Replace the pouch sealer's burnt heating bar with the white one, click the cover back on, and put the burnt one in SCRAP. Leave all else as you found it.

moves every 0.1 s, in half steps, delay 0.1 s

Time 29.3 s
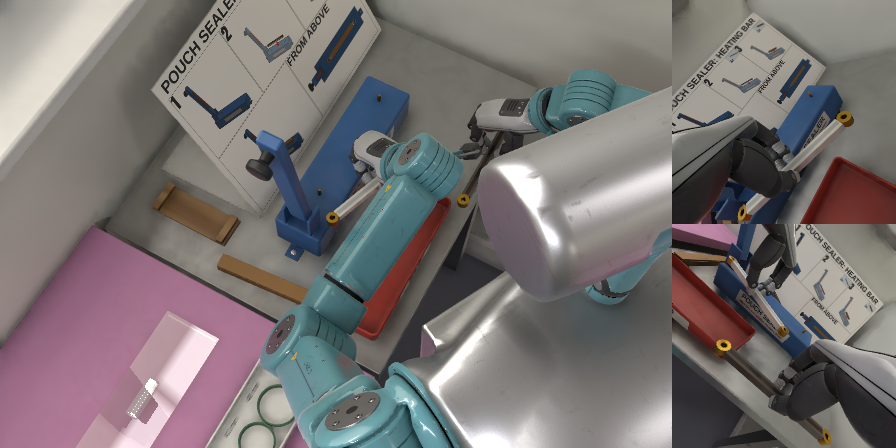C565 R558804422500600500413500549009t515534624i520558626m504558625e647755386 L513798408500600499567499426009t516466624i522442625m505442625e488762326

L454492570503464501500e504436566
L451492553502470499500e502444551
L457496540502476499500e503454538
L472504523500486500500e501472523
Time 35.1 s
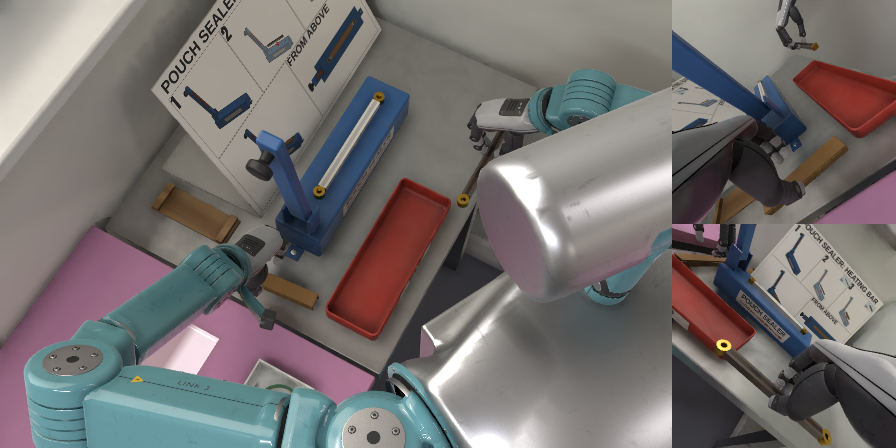C565 R558804422500600500413500549009t515534624i520558626m504558625e647755386 L470808371500600500458500409038t515480624i521427625m504427625e433715301

L498514501
L498528501t500497500i500502500m500503500
L498534501i500501500m500501500
L498530504500502500500t501489498i500507499m501504499
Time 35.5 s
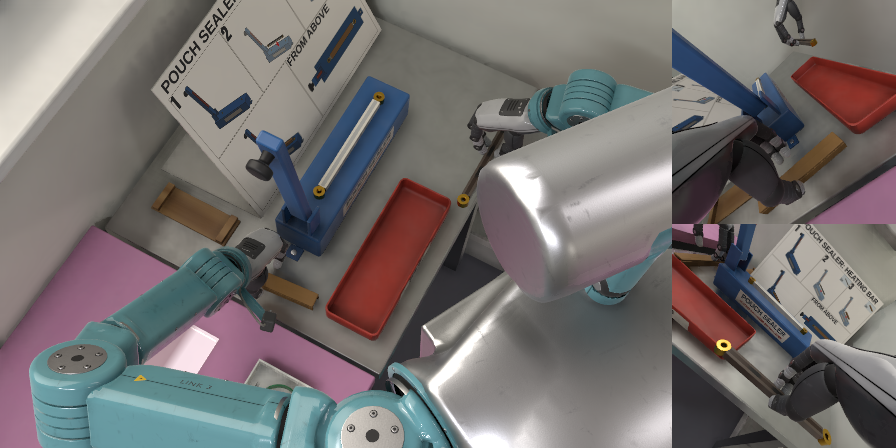C565 R558804422500600500413500549009t515534624i520558626m504558625e647755386 L470812372500600499458500409036t515478624i521428625m504428625e434717301

L498524504t500499500i500501500m500501500
L498520501t500492498i500505499m500504499
Lt499504501i500498501m500499500
Lm500499500
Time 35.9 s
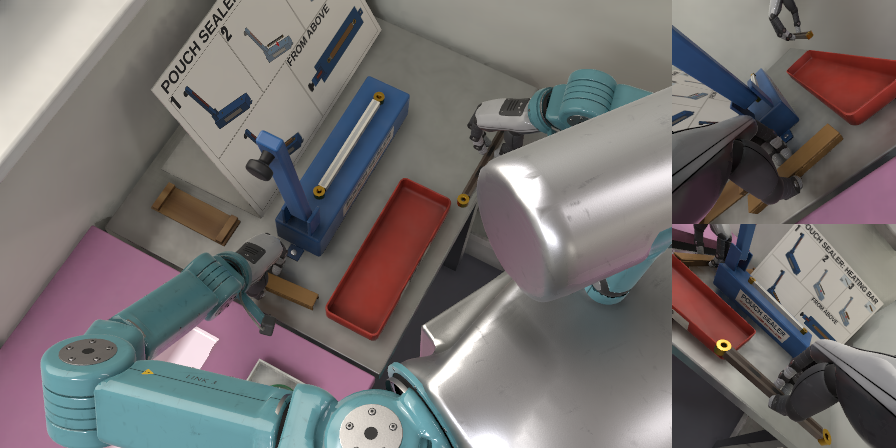C565 R558804422500600500413500549009t515534624i520558626m504558625e647755386 L470817372500600499457499410025t516472623i521432625m504431625e435720304

L498500501
Lt500499500i500503500m500502500
Rt501514496i500489495 Lt500495500i500506500m500504500
Lm500504500
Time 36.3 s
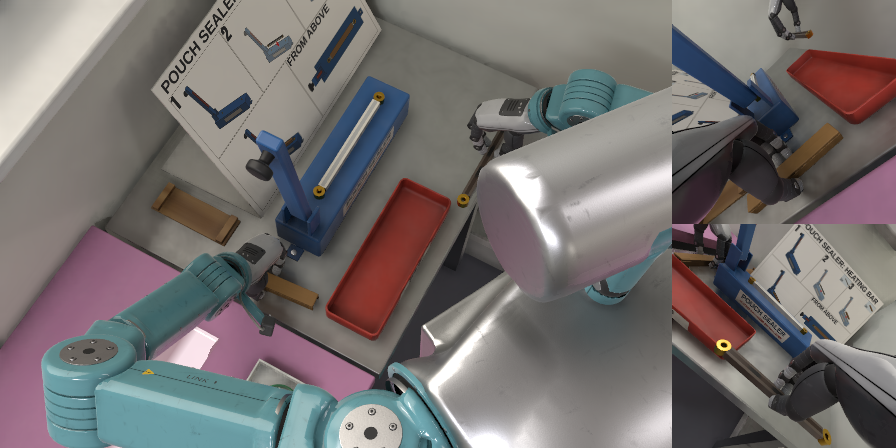C565 R558804422500600500413500549009t515534624i520557625m504558625e647755386 L470818372500600499457500410027t515474624i521433626m504432625e435720304

Lt500496500i500506500m500504500
Lt500496500i500506499m500504500
Lt500501500i500501499m500504500
L500498500m500504501
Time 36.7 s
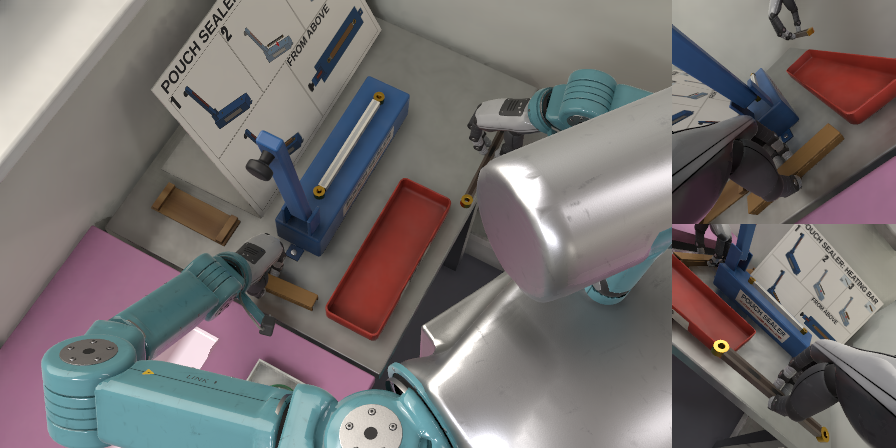C565 R558804422500600500413500549009t514533625i521556625m504558625e647755386 L470817372500600499457500409021t515472625i521437625m504436625e435720304

L501486497t501495499i500504499m500501500
Rt501516495i500491497m500495498 L501472497t502484496i499510498m500502499
L502462499t502475492i499515496m500505497
L501458502t502473490i499517494m500508496
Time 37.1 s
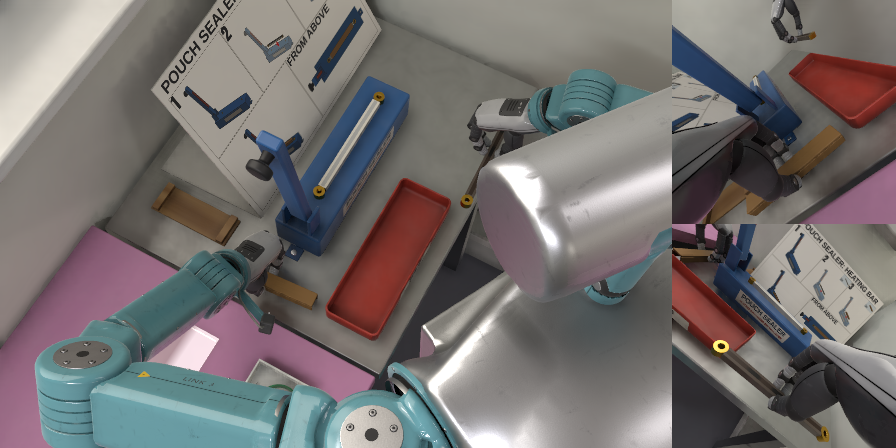C565 R558804422500600500413500549009t514533625i521557625m504558625e647755386 L470813372500600500457500409019t515471624i521437625m504437625e435718303

L498464501i499518493
L500474500t503475491m501509496
L503486501i499518493
hold
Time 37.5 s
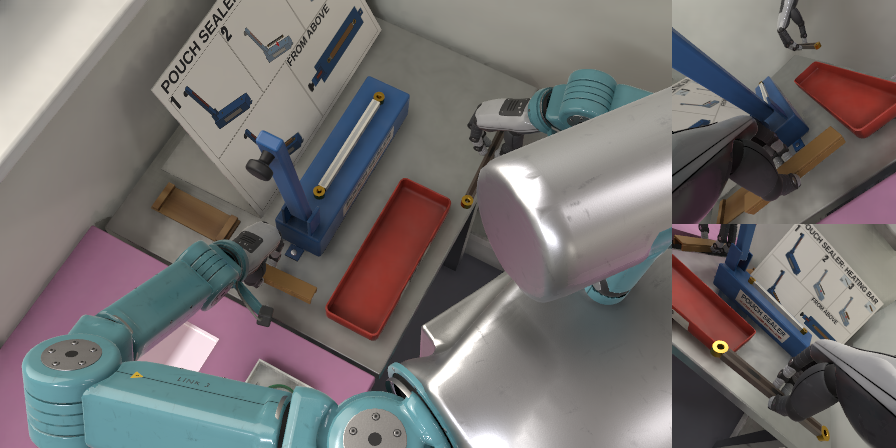C565 R558804422500600500413500549009t514533625i522557625m504558625e647755386 L470806372500600500457500410018t515470624i521438625m504437625e433713301

hold
hold
L511494491502492499500
Rt502516495m500495498 L524488482503482501500
L532484472503472501500
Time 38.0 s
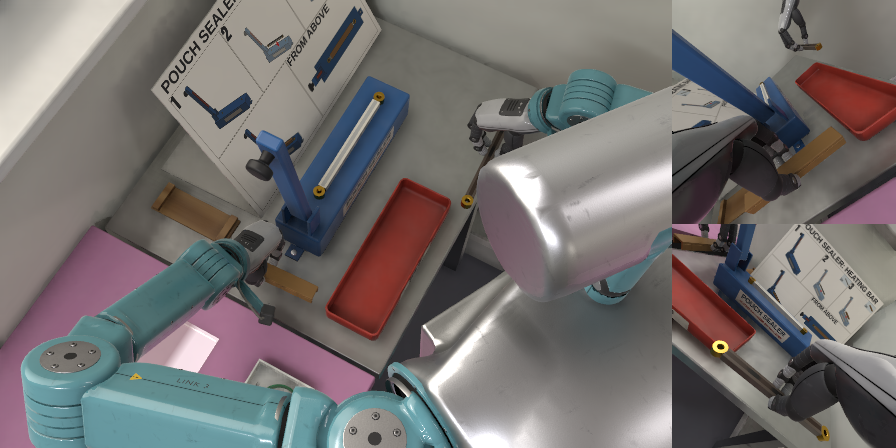C565 R558804422500600500413500549009t514533625i522557625m504558625e647755386 L472806371501600500461500408018t515470624i521438625m504437625e433717296

L538478471504466500500
L541478476506462501500
L544482484506462501500
L547488496507464500500
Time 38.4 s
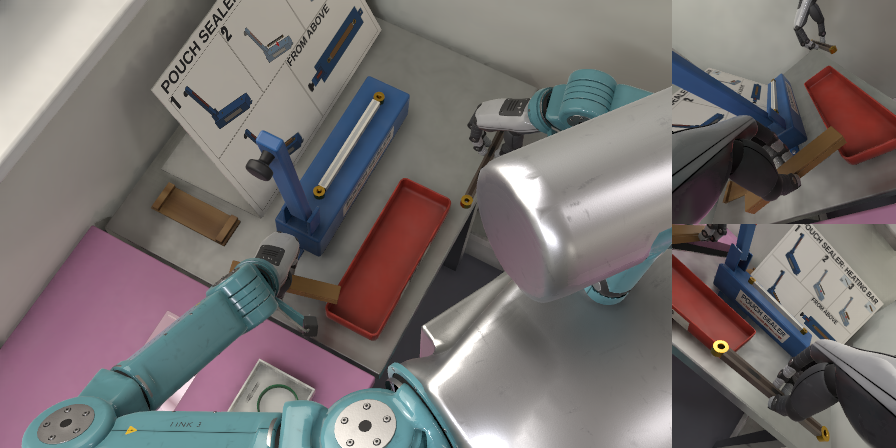C565 R558804422500600500413500549009t515533625i522557625m504558625e647755386 L479802366500600502482502402018t515470624i521438625m505437625e434725287

L550492508506464498500
L552496519504464500500
L551498527506464501500e536554560
L549496535506462501500
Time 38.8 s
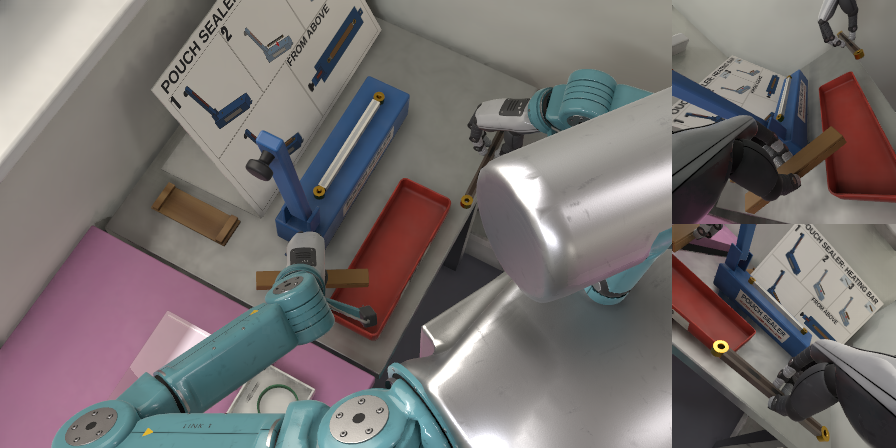C565 R558804422500600500413500549009t515533625i522557625m504558625e647755386 L489800367499600506510506401018t515470624i521438625m505437625e439736291

L544494543506462501500
L541492552504464500500
L536488563506464501500
Rt503517494 L532488568506464501500e564528580
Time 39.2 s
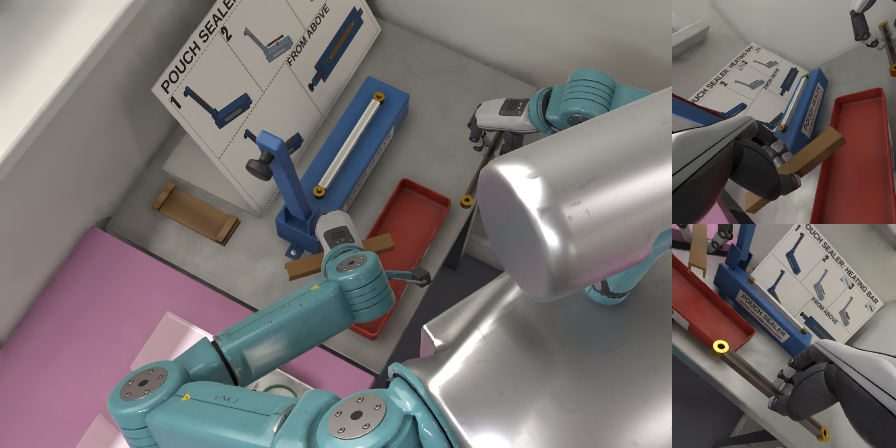C565 R558804422500600500413500549009t515533625i522557625m504558625e647755386 L500798378496599510540511409018t515470624i521438625m505437625e453749310

L529488567506464501500
L525490569506464501500
L524492570506464501500
L518494572506464501500
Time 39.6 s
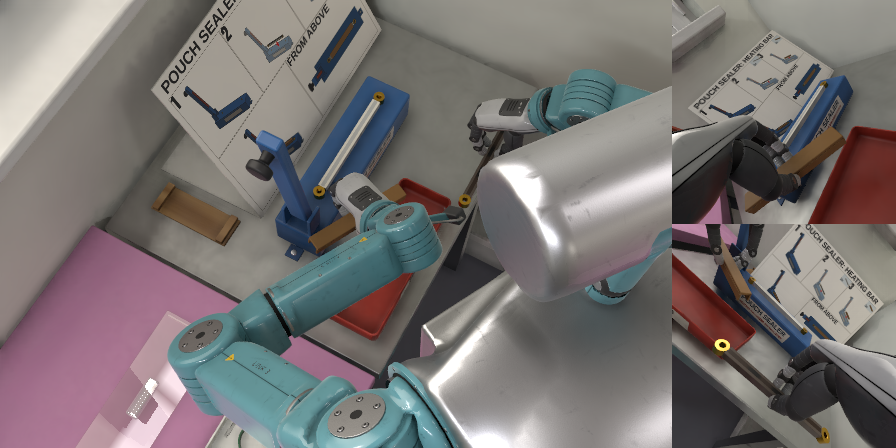C565 R558804422500600500413500549009t515534624i522557625m504558625e647755386 L506796393493599512563514424018t515470624i521438625m505437625e469753325

L508496576506464501500
L494496587507468500500e561482558
L481498593507472500500e549464561
L476498584507478500500e535454558
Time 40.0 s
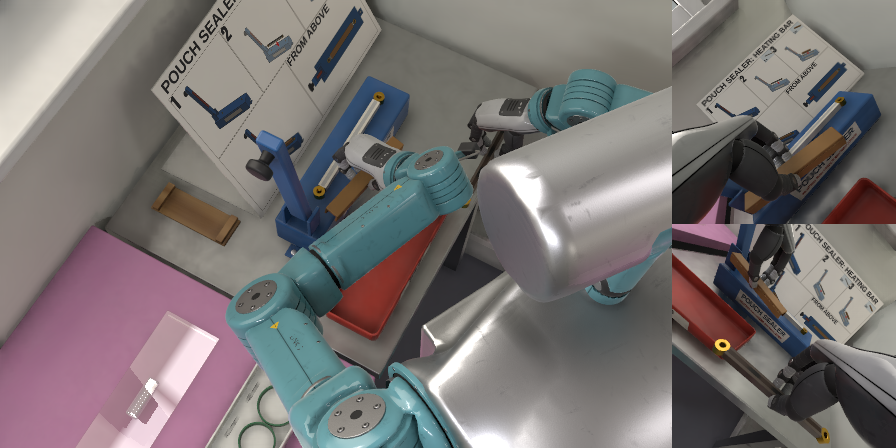C565 R558804422500600500413500549009t515534624i522557625m504558625e647755386 L507795408490599513579516441018t515470624i521438625m505437625e480752334

L477500567507484500500e526454548
L484506541504490500500e518470529
L491512520
L497516507
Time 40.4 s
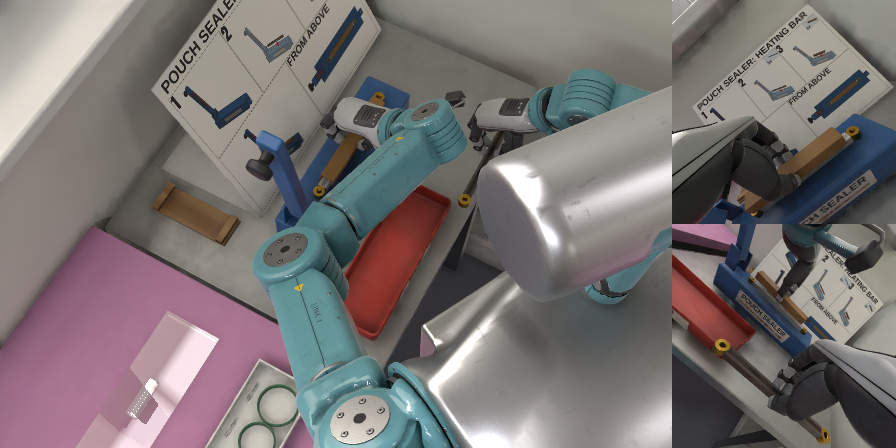C565 R558804422500600500413500549009t515534624i522557625m504558625e647755386 L503796422488598515586518453018t515470624i521438625m505437625e487744344

L497514502
L497512499
L497508499
L495506503
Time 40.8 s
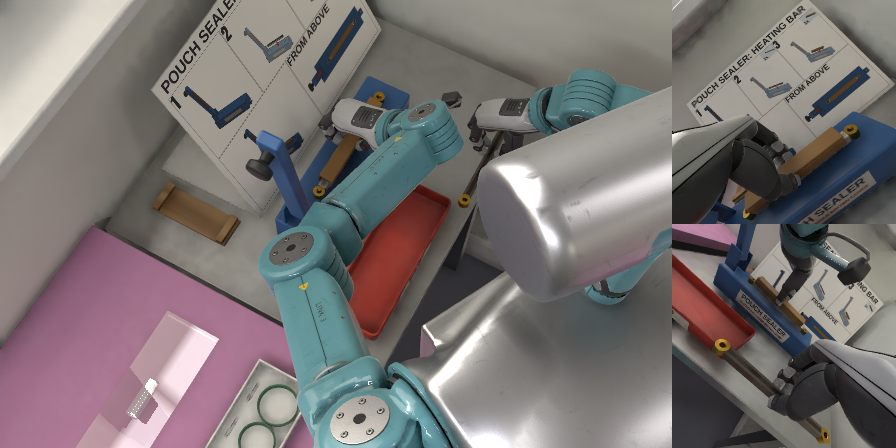C565 R558804422500600500413500549009t515534624i522557625m504558625e647755386 L502799423488598516586518453018t515470624i521438625m505437625e488744344

L492504505
L493504504496500491500t504475491i499518493m500508497
L492504503491500482500e486488504
L494506502489500479500e484478508
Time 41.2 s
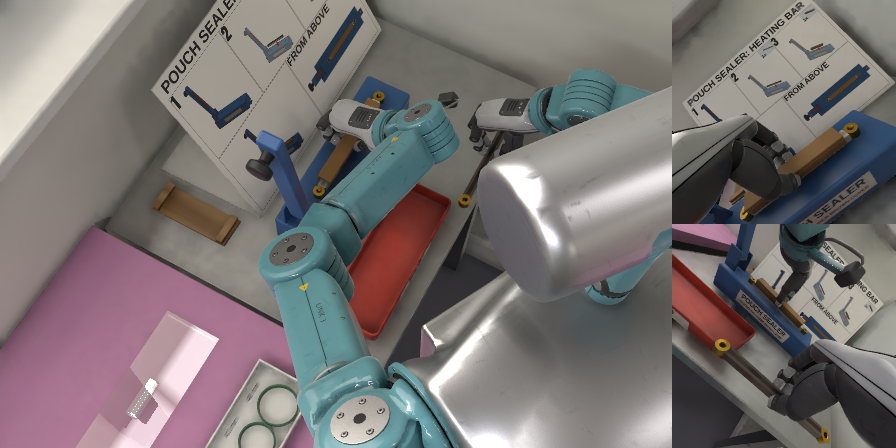C565 R558804422500600500413500549009t515534624i522557625m504558625e647755386 L502800424493599513587513452018t515470624i520438625m504437625e487743345

L497504502490500480500
L498502501494500487500e490486506
L500500500497500495500
hold
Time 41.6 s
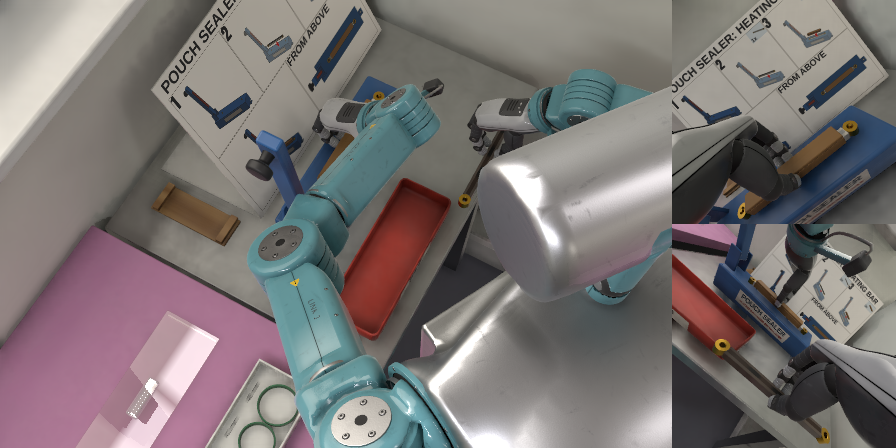C565 R558804422500600500413500549009t515534624i522557625m504558625e647755386 L501801424504600507588500452018t515470624i520438625m504437625e485741345

hold
L501502502
L502506503
L502508503
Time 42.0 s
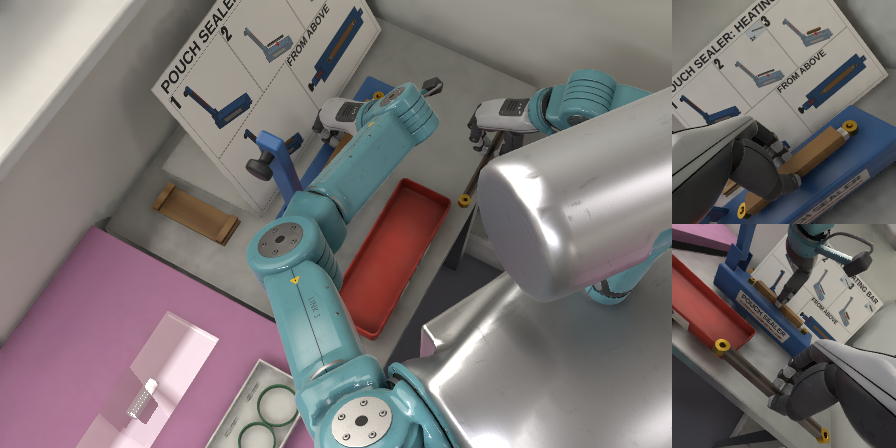C565 R558804422500600500413500549009t515534624i522557625m504558625e647755386 L502801424504600507588500452018t515470624i520438625m504438625e486740346

L500510500
hold
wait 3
L498502501
L498496501
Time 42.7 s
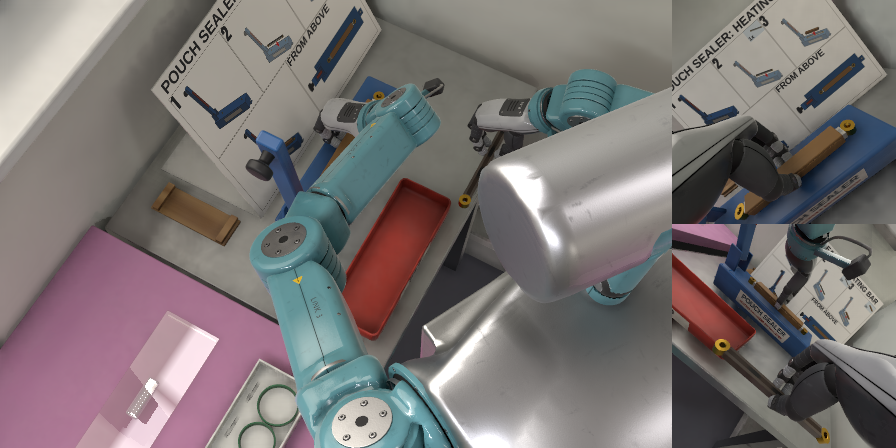C565 R558804422500600500413500549009t515534624i522557625m504558625e647755386 L502802424504600507588500452018t515470624i520438625m504438625e486740346

L500494500
L499492498
hold
L500494500
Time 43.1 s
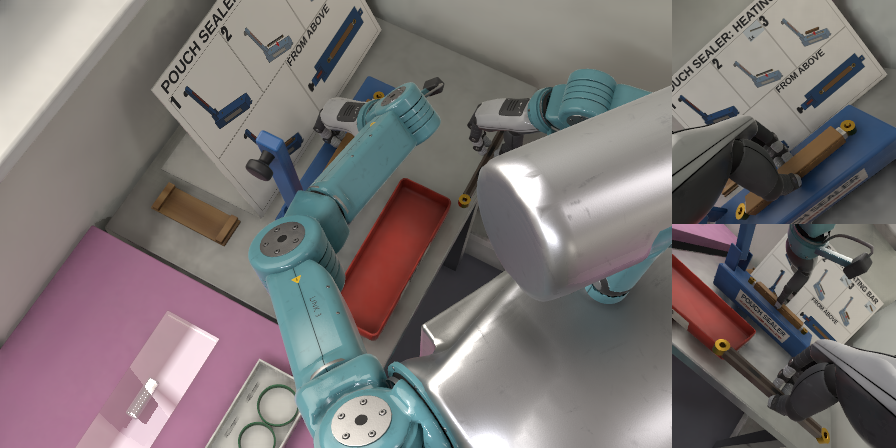C565 R558804422500600500413500549009t515534624i522557625m504558625e647755386 L502801424504600507588500452018t515470624i520438625m504438625e486740346

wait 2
R484498482 Lt501487496i500509497m500503499
R463494462 L500496500t500499500i500501500m500501500
R446494442503500501500 L497494499t500501500i500499500m500499500
R436494430 L499490498500502500500t500501500i500498500m500498500
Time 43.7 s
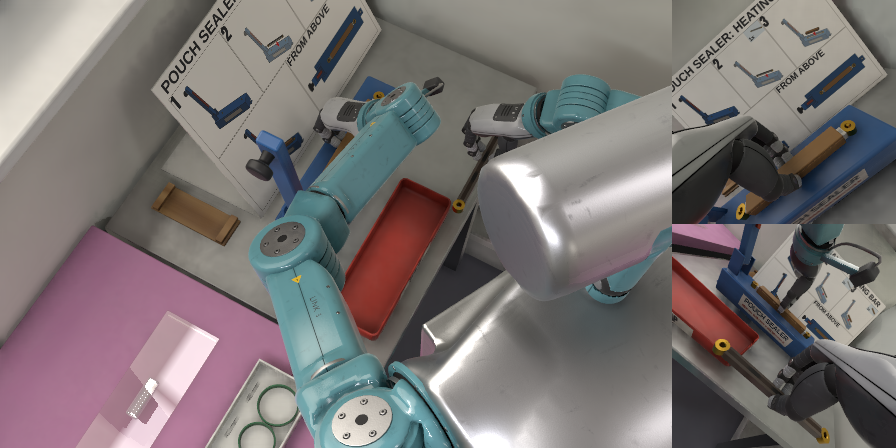C565 R553803417500600500413500550009t515534624i522557625m504558625e642760384 L502801424504600507588500452020t515472625i520437625m504437625e486740346

R430498421501500502500 L502478499500502507500t500501500i500498500m500497500
R428502421501500502500 L504462500501500513500t500502500i500497500m500497500
R428504421502500503500 L511448502501500516500t500507500i500492500m500492500
R429504422 L518440505501500516500i500492500
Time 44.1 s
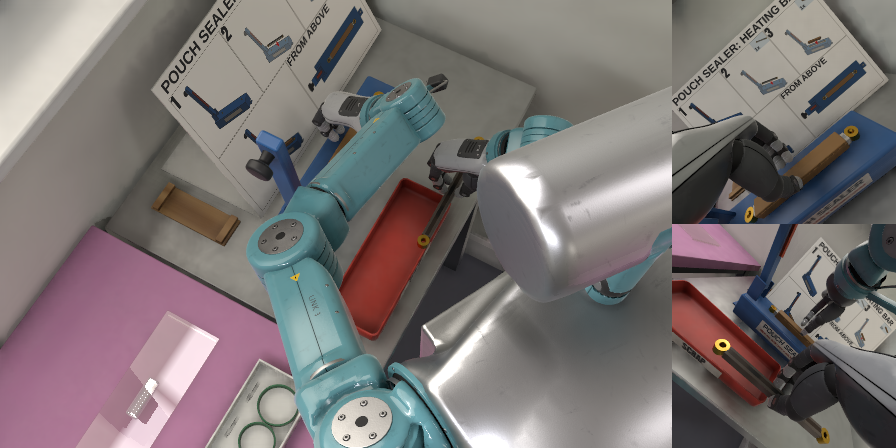C565 R537804400499600501413498550009t515534624i522557625m504558625e628770376 L502795424497600508587506451026t515474625i520434625m504434625e486738348

R433508424 L525430510501500516500i501494500
R434512431501498502500e438524463 L529426512503500515500m500498500e523462525
R447516444e454516470 L523440509502500511500m500499500
R465520461501500502500e470510476 L514460507500500507500
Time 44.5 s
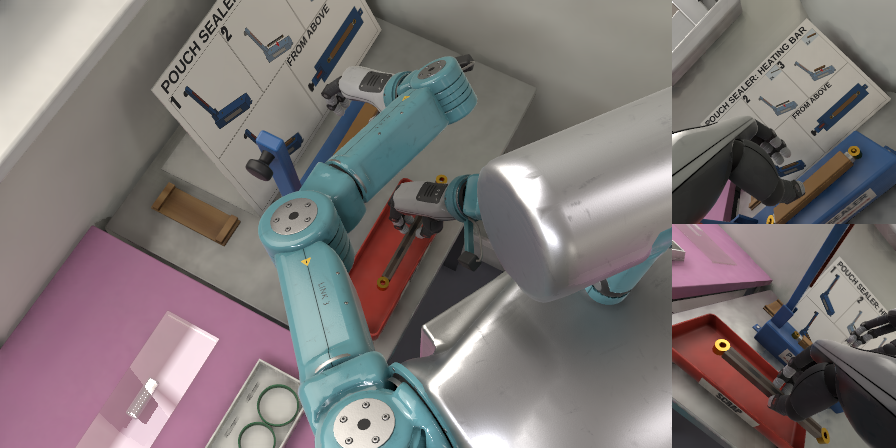C565 R522806385497600502413497549009t515534624i522557625m504558625e615775368 L507780426486599510586517451038t515480625i521427625m504427625e490731352

R483532478 L508480505
R495540492
R500540500
R500534500500500500500t501512496i499492497m500496498 L500500500
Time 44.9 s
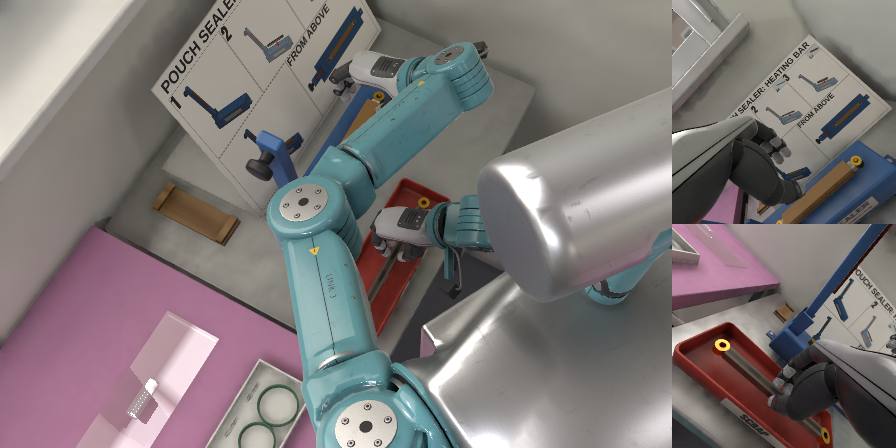C565 R519812381497600503413496549009t515534624i522557625m504558625e614776365 L508776427484598509585518451038t515480625i521427625m504427625e491729353

R502522499t500504499i500497499m500499499
Rt500499500i500501500m500501500
Rt500499500i500502500
Rt500499500i500502500m500502500
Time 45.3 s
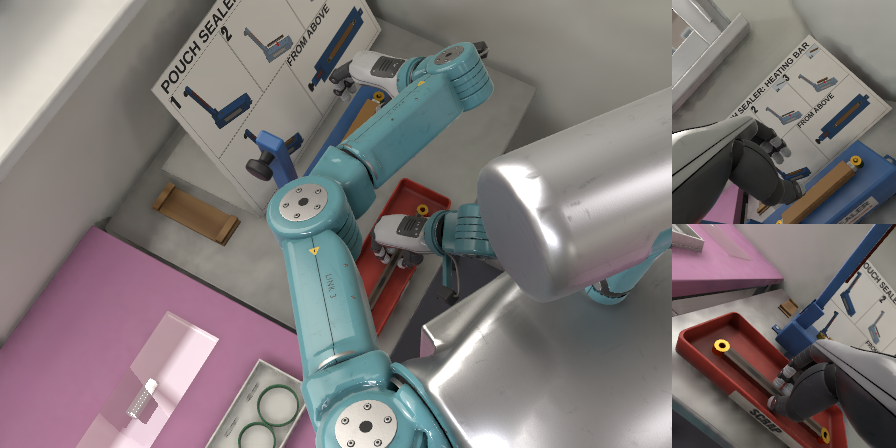C565 R519817381497600503413496549012t515532625i522558625m504559625e614776364 L508776427484598509585518451038t515480625i521427625m504427625e491729353

Rt500498500i500502500m500503500
Rt500497500i500503500m500504500
Ri500503500
R501496502t500499500i500503500m500502500
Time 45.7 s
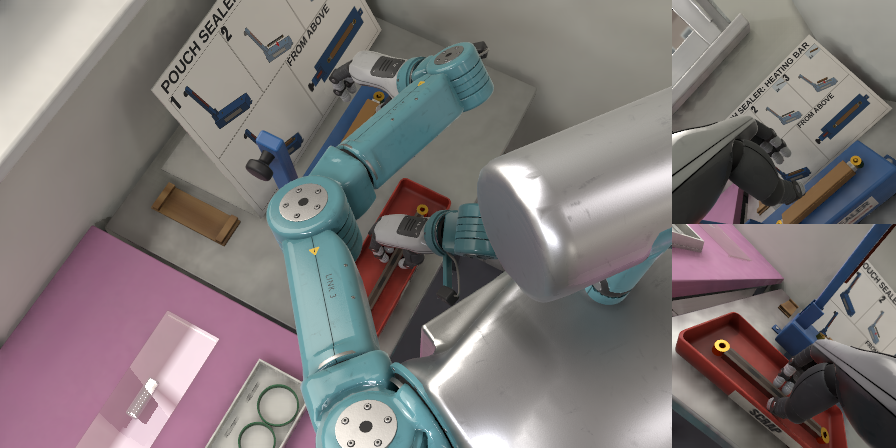C565 R519817381497600503413496549016t515530625i522561625m504562625e614776364 L508776427484598509585518451038t515480625i521427625m504427625e491729353

R500482500
R500464500
R500450500
R503444501t500498500i499503500m500503500
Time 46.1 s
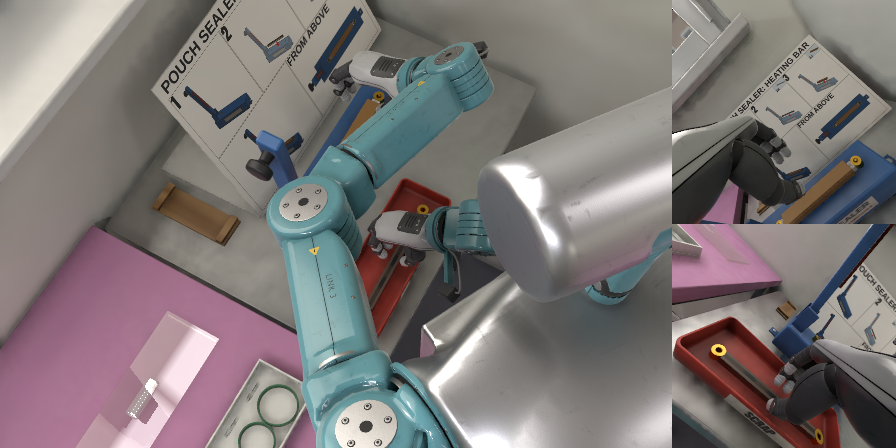C565 R519813381497600503413496549020t515529625i522563625m504564625e614776365 L508776427484598509585518451038t515480625i521427625m504427625e491729353

R510438501503500505500t500493500i499508500m500508500
R518434503506500510500t500490500i499510500m500510500
R527432504509500513500
R529436505507500515500t500496500e535492513
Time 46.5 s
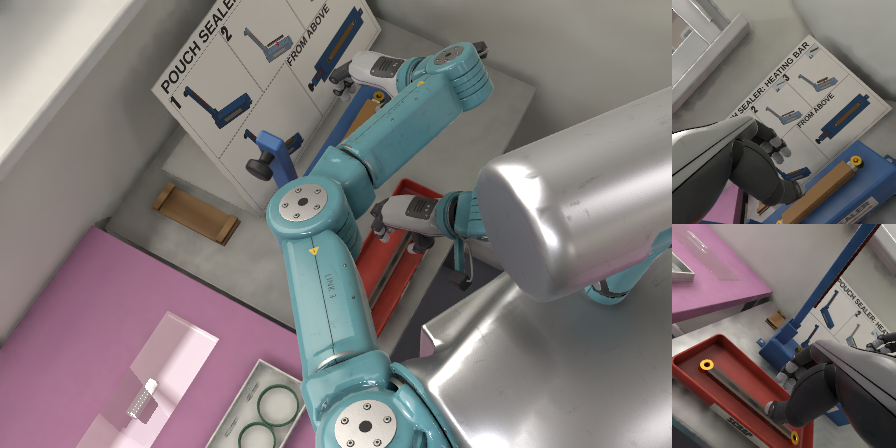C565 R522797381492599506413490549036t515522625i521572625m504572625e617776366 L508776427484598509585518451038t515480625i521427625m504427625e491729353

R525450505505500511500e528492513
R516466506504500507500
R507482503
hold
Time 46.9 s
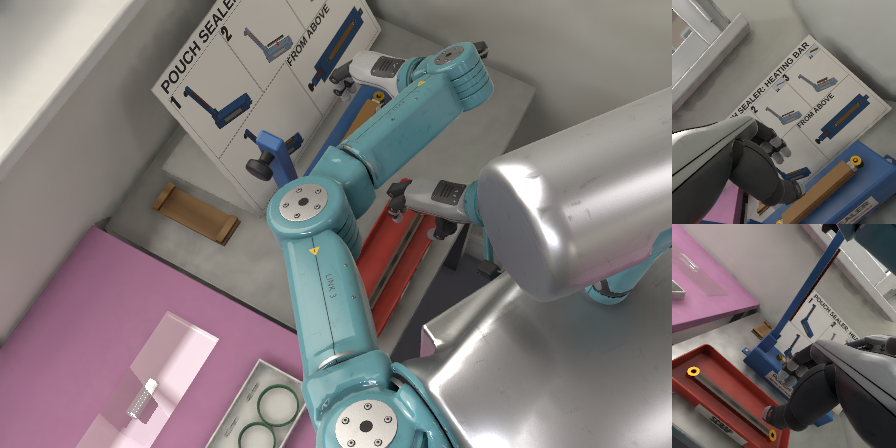C565 R526788383484598510415481548040t515519625i521574625m504574625e621774368 L508776427484598509585518451038t515480625i521427625m504427625e491729353

hold
hold
hold
hold
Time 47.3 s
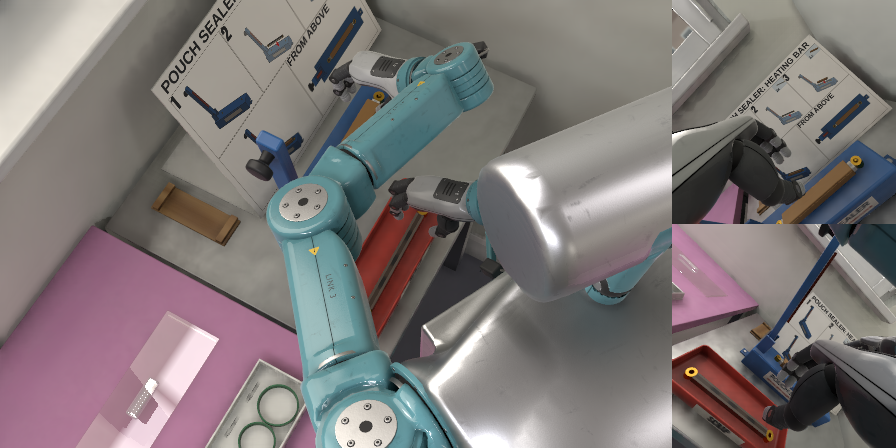C565 R526787383485598510414482548040t515519625i521574625m504574625e621774368 L508776427484598509585518451038t515480625i521427625m504427625e491729353

hold
hold
hold
hold
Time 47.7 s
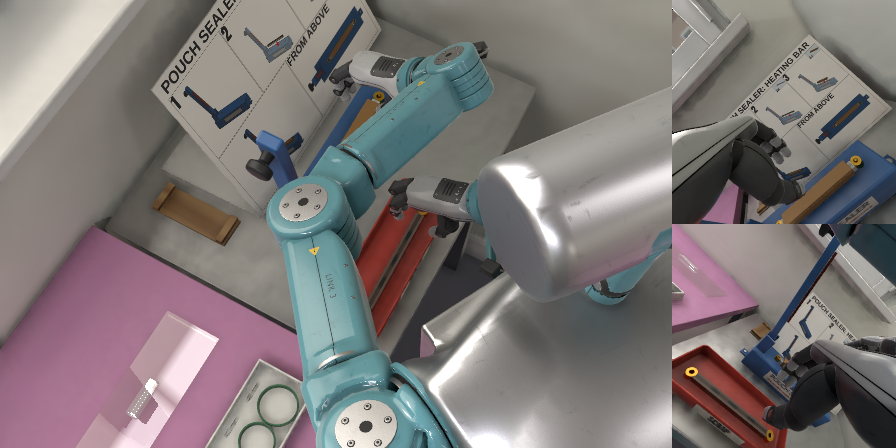C565 R526787383485598510414482548040t515519625i521574625m504574625e621775368 L508776427484598509585518451038t515480625i521427625m504427625e491729353

done
